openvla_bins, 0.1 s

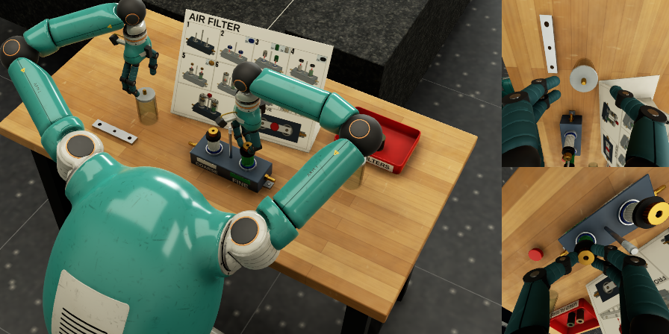R -8 -56 1831, 0 64 77, -47 -68 56, 17, tips 0 -18 145, 12 16 146, -12 16 146. L -293 -235 1951, 1 64 77, 50 -67 55, 74, tips 0 46 146, 12 -45 146, -12 -45 146. Base. Camera 2337, 0 -64 -77

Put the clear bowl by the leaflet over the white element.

128 128 128 128 154 160 0 128 134 123 128 124 125 128 124 125 128 128 128 128 128 128 151 128 128 128 128 128 128 128 128 128 128 128 128
